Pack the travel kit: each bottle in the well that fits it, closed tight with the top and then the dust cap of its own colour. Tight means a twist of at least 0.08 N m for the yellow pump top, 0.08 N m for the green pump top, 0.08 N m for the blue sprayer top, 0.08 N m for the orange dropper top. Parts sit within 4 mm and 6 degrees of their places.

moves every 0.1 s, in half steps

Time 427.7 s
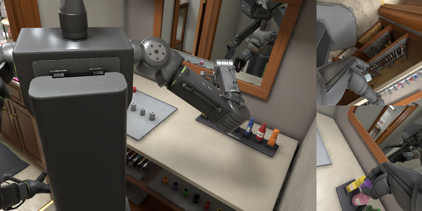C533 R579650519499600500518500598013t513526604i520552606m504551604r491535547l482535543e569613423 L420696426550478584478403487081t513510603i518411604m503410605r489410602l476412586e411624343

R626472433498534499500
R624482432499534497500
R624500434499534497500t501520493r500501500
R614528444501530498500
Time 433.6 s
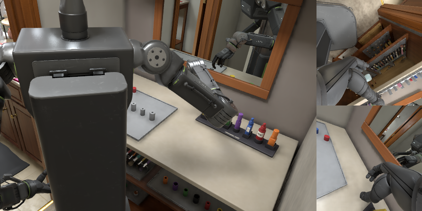C533 R545659537498600503506497600036t512515604i520563605m505564605r492534556l482533550e564620438 L420696426550478584478403487081t513510603i518411604m503410605r489410602l476412586e411624343

R366526565501478498500
R366524565498478499500
R364524564498476499500
R364524566500476500500
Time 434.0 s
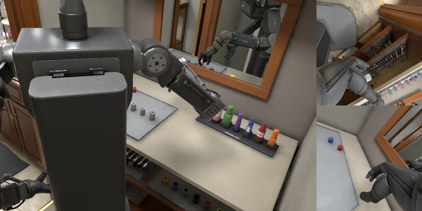C533 R524664547499600502494498600036t512515604i520563605m505564605r492534556l482533550e557624453 L420696426550478584478403488081t513510603i518411604m503410605r489410602l476412586e411624343

R363524568500476500500
R363522570500478500500
R363522570501478498500
R363524570501478498500
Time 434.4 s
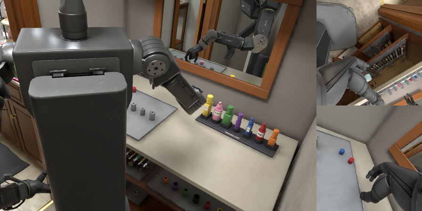C533 R503668558499600500482499598036t512515604i520563605m505564605r492534556l482533550e543629467 L420696426550478584478403488081t513510603i518411604m503410605r489410602l476412586e411624343

R363526570501476498500
R363526570499476497500
R363528568499478497500
R367532563501484498500
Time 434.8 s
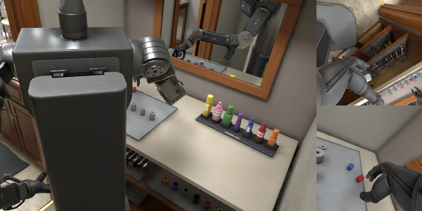C533 R481673570500600499470501595036t512515604i520563605m505564605r492534556l482533550e525630480 L420696426550478584478403488081t513510603i518411604m503410605r489410602l476412586e411624343

R373538556
R394548544
R421552532
R453542517
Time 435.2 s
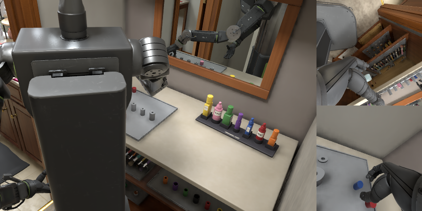C533 R465681577501600499467501594036t512515604i520563605m505564605r492534556l482533550e506626489 L420697426550478584478403488081t513510603i518411604m503410605r489410602l476412586e411624343

hold
hold
hold
hold
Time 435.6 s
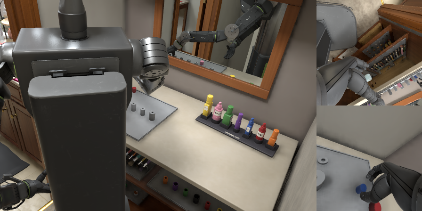C533 R463682578501600500467500594036t512515604i520563605m505564605r492534556l482533550e503625490 L420696426550478584478403488081t513510603i518411604m503410605r489410602l476412586e411624343

hold
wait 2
R501498496
hold
hold
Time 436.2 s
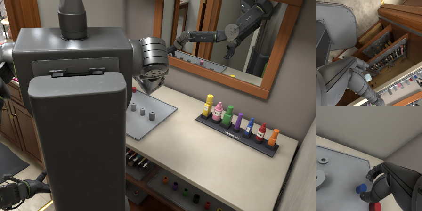C533 R463682578501600500467500594036t512515604i520563605m505564605r492534556l482533550e503625490 L420696426550478584478403488081t513510603i518411604m503410605r489410602l476412586e411624343

hold
hold
R503510499
R503522497
R503528497
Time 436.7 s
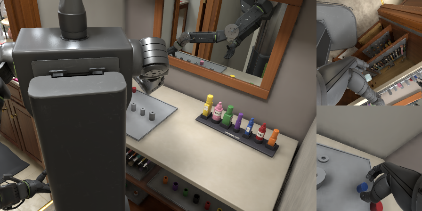C533 R463684578501600500467501594036t512515604i520563605m505564605r492534556l482533550e502625490 L420696426550478584478403488081t513510603i518411604m503410605r489410602l476412586e411624343

R501526496
R501518498
hold
hold
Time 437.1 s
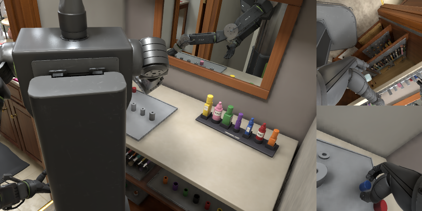C533 R464688578501600500467500594036t512515604i520563605m505564605r492534556l482533550e501624490 L420696426550478584478403488081t513510603i518411604m503410605r489410602l476412586e411624343

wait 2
Rt500505500i500495500m500495500
hold
Rt500505500i500495500m500495500
Rt500504500i500495500m500495500
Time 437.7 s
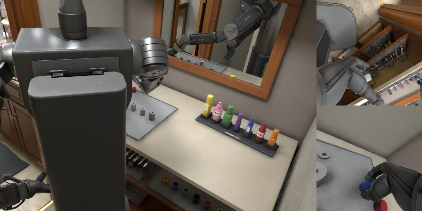C533 R464688578501600500467500594027t512519604i520559605m505559605r492534556l482533550e501624490 L420696426550478584478403488081t513510603i518411604m503410605r489410602l476412586e411624343

Rt500504500i500495500m500495500
Rt500504500i500495500m500495500
Rt500504500i500495500m501495500
Rt500502500i500498500m501495500
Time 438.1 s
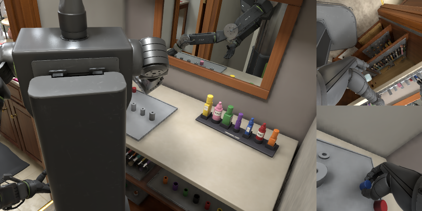C533 R464688578501600500467500594018t512523605i520554606m505553606r492534556l482533550e501624490 L420696426550478584478403488081t513510603i518411604m503410605r489410602l476412586e411624343

R506484495t500501500m500499500
R511460491t501509497i499495498m499497498r500500499l500500499
R533436481499502502500t502518494i499491497m499493496r500500497l500500498
R565424468499506502500t502522492i498489496m500490495
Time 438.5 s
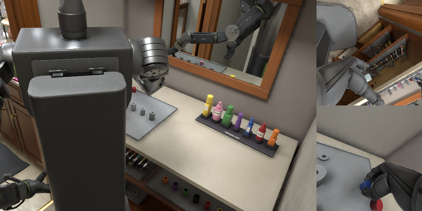C533 R465683577501600500467500595015t513524604i520552605m505551605r492534554l482533549e505626489 L420696426550478584478403488081t513510603i518411604m503410605r489410602l476412586e411624343

R595428452499512502500m500491496l501500498
R618442439500516500500t502520493r500500498l501500498
R627454431500520500500r500500498
R632462428498522499500r500500498l500500498
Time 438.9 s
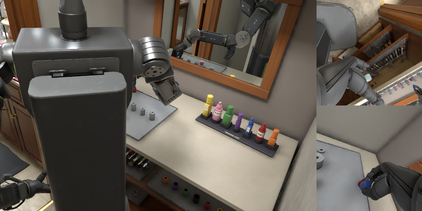C533 R482673568500600501475499597015t513525604i520552605m505551605r492534552l483533547e523631480 L420696426550478584478403488081t513510603i518411604m503410605r489410602l476412586e411624343

R630464428498522499500
R630468426498522499500r500500498l500500498
R629470425498522499500
R629470425498522499500
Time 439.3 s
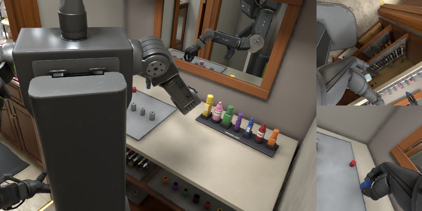C533 R500668558500600500486499599015t513525604i520552605m505551605r492534550l482533545e541631467 L420696426550478584478403487081t513510603i518411604m503410605r489410602l476412586e411624343

R630470428498524499500r500501498l500501499
R635470432498524499500
R636470434498524499500
R632470435498522499500
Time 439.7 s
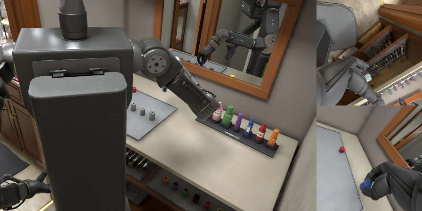C533 R524663545499600500500500600015t513525604i520552605m505551605r492534548l482534544e556626454 L420696426550478583478403487081t513510603i518411604m503410605r489410602l476412586e411624343

R628470434499522497500
R628470434499522497500t501519493r499501499l500501499
R628468434499524497500
R630468434498524499500
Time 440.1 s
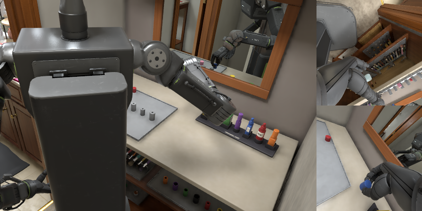C533 R545658535500600500513500599014t513525604i520552605m505551605r491535547l482535543e564620440 L420696426550478583478403487081t513510603i518411604m503410605r489410602l476412586e411624343

R631468432498524499500
R637470430499524497500
R640470429499524497500e509480425
R639468431499524497500
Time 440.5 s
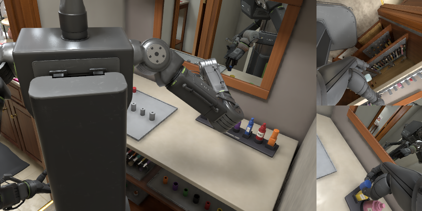C533 R567653524499600500525500597014t513525604i520552605m505551605r491535547l482535543e567617427 L420696426550478584478403487081t513510603i518411604m503410605r489410602l476412586e411624343

R637466432499524497500
R632468435501524498500
R632470435501524498500
R633470431499524497500
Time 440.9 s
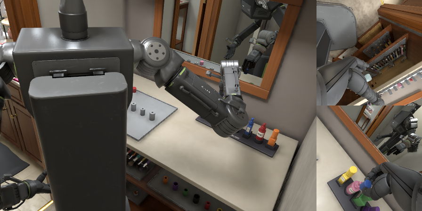C533 R588648513499600500537500593014t512525604i520552605m505551605r491535547l482535543e567614418 L420696426550478584478403487081t513510603i518411604m503410605r489410602l476412586e411624343

R636474428498524499500
R636480428498524499500
R629502432500520500500
R619532437
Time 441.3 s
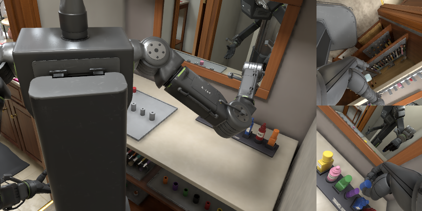C533 R610645502499600500549501587014t512525604i520552605m505551605r491535547l482535543e568612415 L420696426550478584478403487081t513510603i518411604m503410605r489410602l476412586e411624343

R594562450
R563580467
R533574483e496512507
R513548492
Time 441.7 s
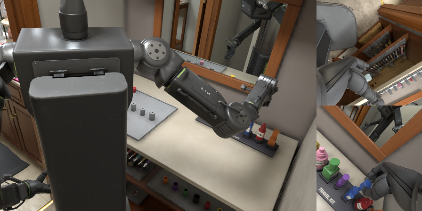C533 R623656495499600500551500586014t512525604i520552605m505551605r491535547l482535543e567614416 L420696426550478584478403487081t513510603i518411604m503410605r489410602l476412586e411624343

hold
R501506498499500497500
hold
hold
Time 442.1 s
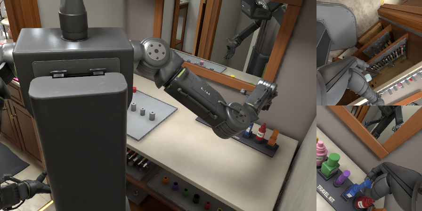C533 R623659495500600500551500586014t512525604i520552605m505551605r491535547l482535543e567614416 L420696426550478584478403487081t513510603i518411604m503410605r489410602l476412586e411624343

hold
R497498501
R495498503
hold
R495498503
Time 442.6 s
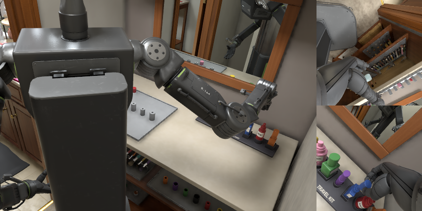C533 R623659495500600500551500586014t512525604i520552605m505551605r491535547l482535543e567614416 L420696426550478584478403487081t513510603i518411604m503410605r489410602l476412586e411624343

hold
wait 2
R497500501504500499500
R496502499511502497500
R494504498514502496500
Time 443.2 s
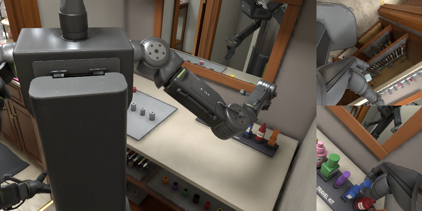C533 R623659495501600503551497586014t512525604i520552605m505551605r491535547l482535543e566614415 L420696426550478584478403487081t513510603i518411604m503410605r489410602l476412586e411624343

R496506499
R497508501
R497512501
R497512501
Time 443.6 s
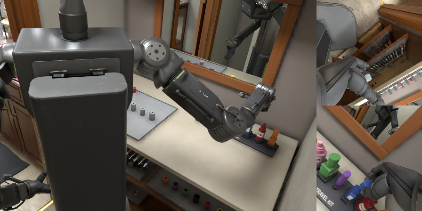C533 R623661495502600506551494586014t512525604i520552605m505551605r491535547l482535543e565616414 L420696426550478584478403487081t513510603i518411604m503410605r489410602l476412586e411624343

R498512499
R496512499
R496514499
R496514501
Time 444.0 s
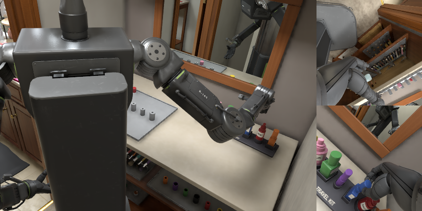C533 R623663495502600506551494586014t512525604i520552605m505551605r491535547l482535543e564617414 L420696426550478584478403487081t513510603i518411604m503410605r489410602l476412586e411624343

R496512501
R497512503
R497512503
R497512503
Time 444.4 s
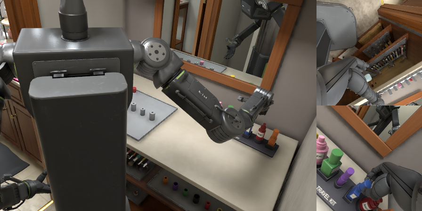C533 R623665495502600506551494586014t512525604i520552605m505551605r491535547l482535543e564618415 L420696426550478584478403487081t513510603i518411604m503410605r489410602l476412586e411624343

R497512501
R497512501
R497516501
R499518502
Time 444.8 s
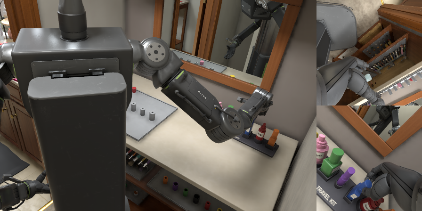C533 R622666495502600506551493586014t512525604i520552605m505551605r491535547l482535543e563619416 L420696425550478583478403487081t513510603i518411604m503410605r489410602l476412586e411624343

hold
hold
hold
R498506499t501514496i499492498m500493498r500501500
R498500499t500505499i500497499m500498499
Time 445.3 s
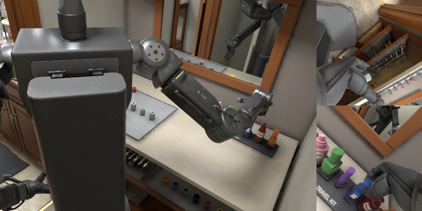C533 R622666495502600506551493586014t512525604i520552605m505551605r491535547l482535543e563619416 L420696425550478583478403487081t513510603i518411604m503410605r489410602l476412586e411624343

R498496499t500499500i500501500m500501500r500499500
R498488499t500499500m500501500r500499500
R497466501t500498500i499502500m500502500
R492440504500498500500t500498500i500502500m500502500
